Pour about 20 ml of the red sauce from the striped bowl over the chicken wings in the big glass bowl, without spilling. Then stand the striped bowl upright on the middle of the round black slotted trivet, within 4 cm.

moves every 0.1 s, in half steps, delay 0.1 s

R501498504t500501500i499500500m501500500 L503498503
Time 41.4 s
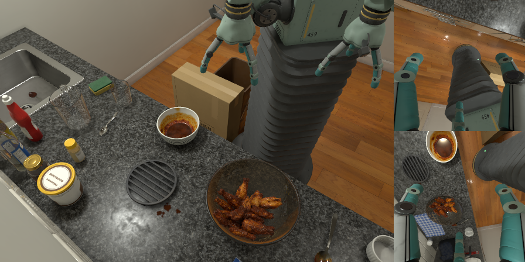C551 R522621406500600500599500513142t500418647i571541647m429541647e486566467 L603628409500600500401500486142t500582647i571459647m429459647e672581421

R490508506500506500500t500509500i492496500m508496500
R469524510500516500500t500512500i490494500m510494500
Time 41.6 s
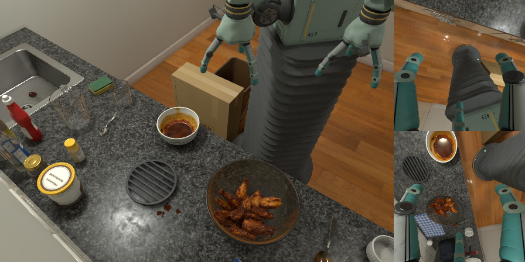C551 R522621406500600500599500513142t500419647i570540647m430540647e486566467 L603628409500600500401500486142t500582647i571459647m429459647e672581421

R444548517500528500500t500511500i491494500m509494500
R422570521499540498500t500507499i491495499m509495499
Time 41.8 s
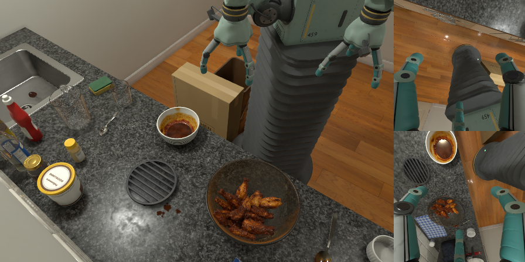C551 R520624407500600500600500509127t500429647i562536647m438536647e485567468 L604629409500600500401500486142t500582647i571459647m429459647e672581421

R409590524499548498500t500506500i491495500m509495500
R405604526499554498500t500505500i491495500m509495500
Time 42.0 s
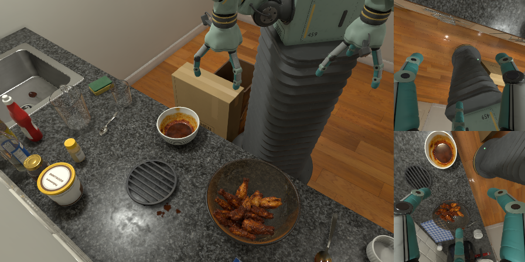C551 R513629408501600500600499497115t500433647i556533647m444533647e481572470 L604629409500600500401500486142t500582647i571459647m429459647e672581421

R409616524499556498500t500506500i490494500m510494500
R415624524500556500500t500507500i490494500m510494500
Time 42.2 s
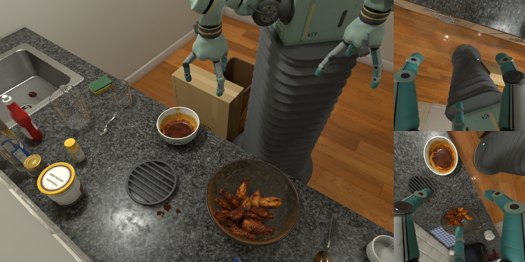C551 R505638410502600499598498482105t500437647i551530647m449530647e476580474 L603628409500600500401500486142t500582647i571459647m429459647e672581421

R424630520500556500500t500508500i496498500m504498500 L503498503
R434636519500558500500t500508500i496498500m504498500
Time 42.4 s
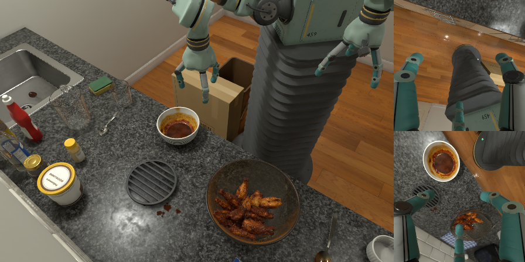C551 R498648411503600499595497467092t500441647i545526647m455526647e471589477 L603628409500600500401500486142t500582647i571459647m429459647e672581421

R446640516500556500500t500508500
R456642515500556500500t500499500i494497499m506497499
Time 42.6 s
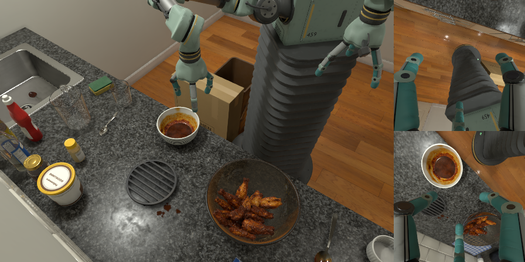C551 R493659412503600498588497453087t500446647i544525647m456525647e468596480 L603629409500600500401500486142t500582647i571459647m429459647e672581421

R466636513500552500500t500508499i484491497m516491497
R476626511498548501500t500503500i496498500m504498500
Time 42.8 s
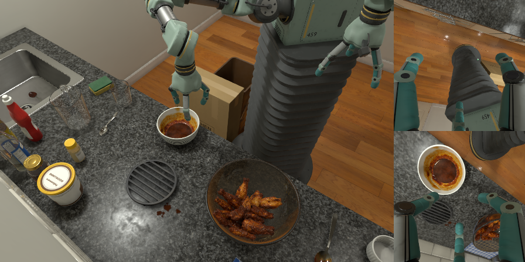C551 R489671413503600498580497440081t500447647i540524646m460524646e467600481 L603629409500600500401500486142t500582647i571459647m429459647e672581421

R486610509498542501500i505502501m495503501
R494592507498536501500m491505501
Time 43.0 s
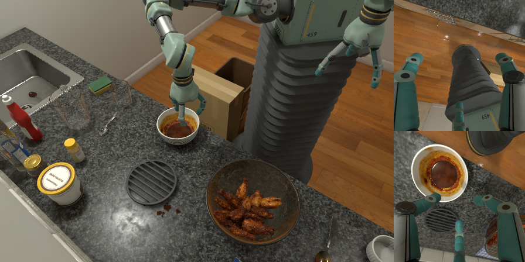C551 R487681414503600498571496430070t500452646i535520646m465520646e466603481 L603629409500600500401500486142t500582647i571459647m429459647e672581421

R498566505498526501500
Rm498501500
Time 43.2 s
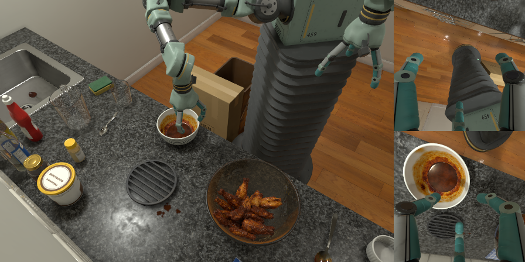C551 R486688414503600497564496423079t500451647i541523647m459524647e466605480 L603629409500600500401500486142t500582647i571459647m429459647e672581421

Ri501501500
R501502504500502500500
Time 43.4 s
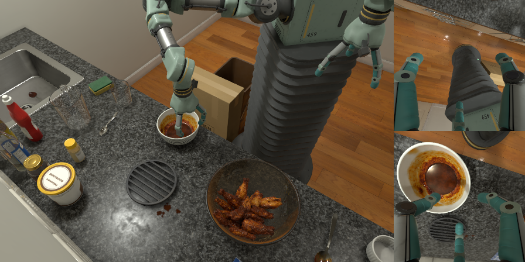C551 R486692414502600497561496421081t500451647i542524647m458525646e466607480 L603629409500600500401500486142t500582647i571459647m429459647e672581421

R503498503
hold
hold
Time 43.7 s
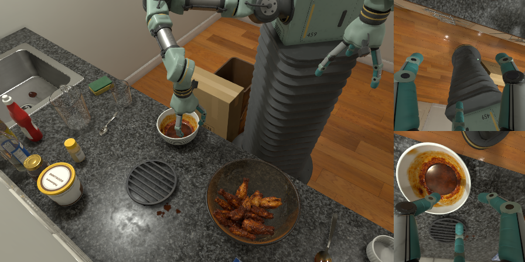C551 R486692414502600497561496421081t500451647i542524647m458525647e466607480 L603628409500600500401500486142t500582647i571459647m429459647e672581421

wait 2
R503494503
R504494505
hold
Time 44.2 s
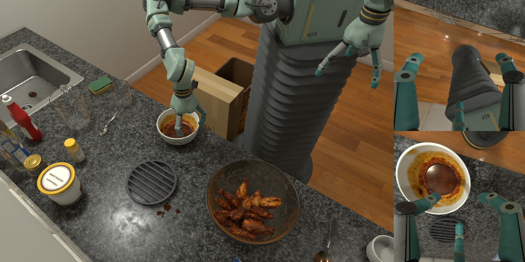C551 R486692414502600497561496421081t500451647i542524647m458525647e466607479 L603629409500600500401500486142t500582647i571459647m429459647e672581421

hold
R501496504
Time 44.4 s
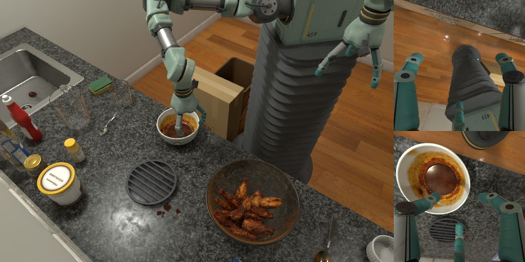C551 R487692414502600497561496421081t500451647i542524647m458525647e466607480 L603629409500600500401500486142t500582647i571459647m429459647e672581421

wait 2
R503514501
R504532500
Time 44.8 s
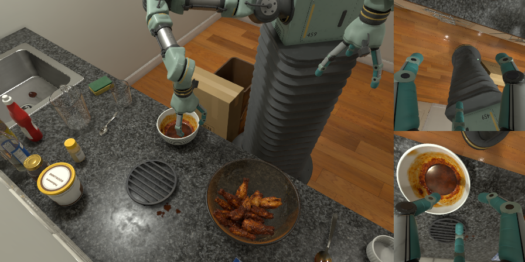C551 R486692415502600497561496421081t500451647i542524647m458525647e466607480 L603629409500600500401500486142t500582647i571459647m429459647e672581421

R505554502
R503566503
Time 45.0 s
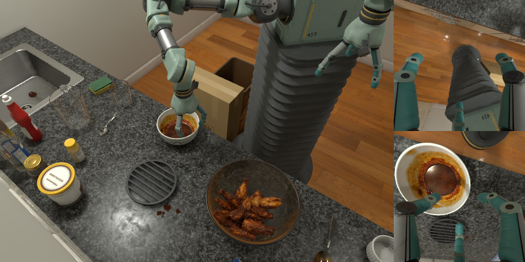C551 R487693414502600497561496421081t500451647i542524647m458525647e466608479 L603628409500600500401500486142t500582647i571459647m429459647e672581421

R500572506
R499570509
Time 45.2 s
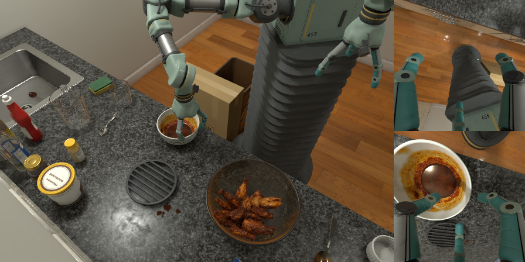C551 R487699414502600497561496421081t500451647i542524647m458525647e465610478 L603629409500600500401500486142t500582647i571459647m429459647e672581421

R496564512
R492554514
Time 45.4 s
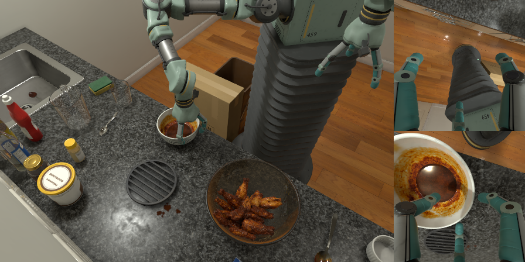C551 R487705415502600497561496421081t500451647i542524647m458525647e465613476 L603629409500600500401500486142t500582647i571459647m429459647e672581421

R491542516
R490532519
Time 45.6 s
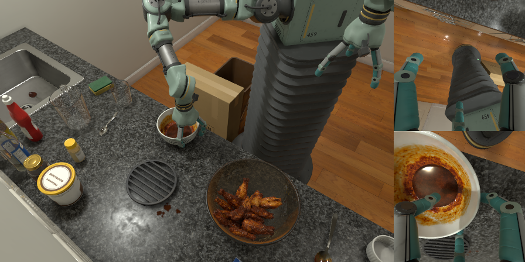C551 R486710415502600497561496421081t500451647i542524647m458525647e465614475 L603629409500600500401500486142t500582647i571459647m429459647e672581421

R493518516
hold
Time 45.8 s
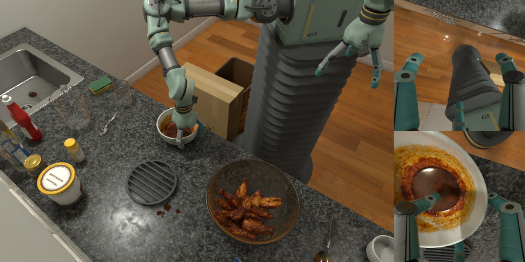C551 R485713417502600497561496421081t500451647i542524647m458525647e465615475 L603629409500600500401500486142t500582647i571459647m429459647e672581421

hold
hold
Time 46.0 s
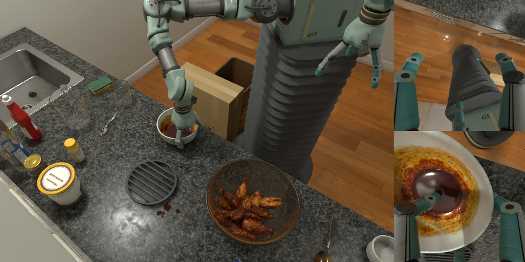C551 R485714417502600497561496421081t500451647i542524647m458525647e465615475 L603629409500600500401500486142t500582647i571459647m429459647e672581421

hold
hold
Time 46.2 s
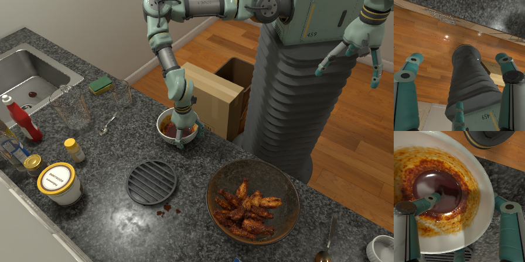C551 R485714418502600497561496421081t500451647i542524647m458525647e465615475 L603629409500600500401500486142t500582647i571459647m429459647e672581421

hold
Rt500513500i489494500m510494500
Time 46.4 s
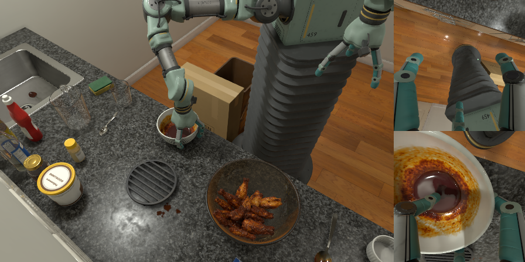C551 R485714418502600497561496421081t500451647i542524647m458525647e465615475 L603629409500600500401500486142t500582647i571459647m429459647e672581421

Rt500509503
Rt500514501i490494500m510494500
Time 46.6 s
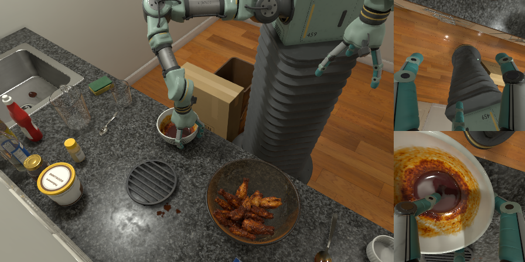C551 R484714418502600497561496421076t500454647i540523647m460523647e465615475 L603629409500600500401500486142t500582647i571459647m429459647e672581421

Rt500523494i490494499m504497500
Rt500525491i490493499m510494499
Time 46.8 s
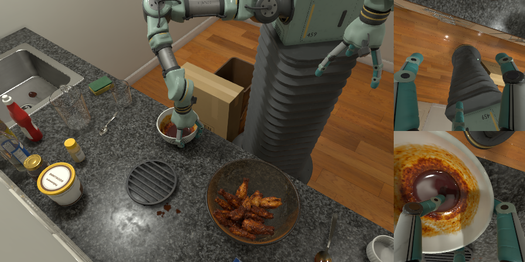C551 R485714417502600497561496421062t500462649i533520647m465520647e465615475 L603629409500600500401500486142t500582647i571459647m429459647e672581421

Rt500524489i489493498m510494499
Rt500520488i489493497m510493498
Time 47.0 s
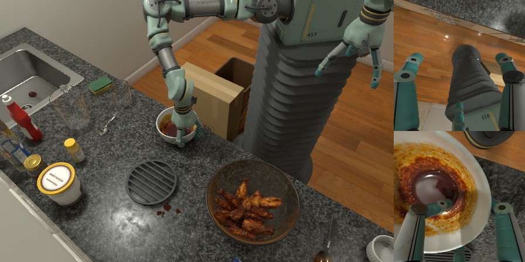C551 R485714417502600497561496421044t500480643i529517647m468519647e465615475 L603629409500600500401500486142t500582647i571459647m429459647e672581421

Rt500517489m510493498
Rt500515490i497499498m507495498
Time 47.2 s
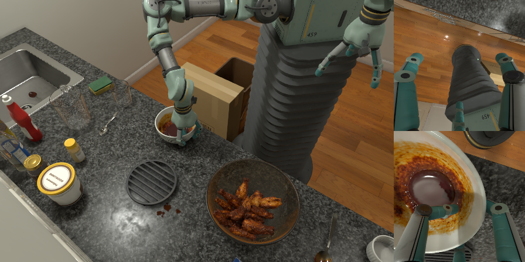C551 R485714418502600497561496421026t500494636i524513646m474515646e465615475 L603629409500600500401500486142t500582647i571459647m429459647e672581421

Rt500513491i505503500m503499499
hold
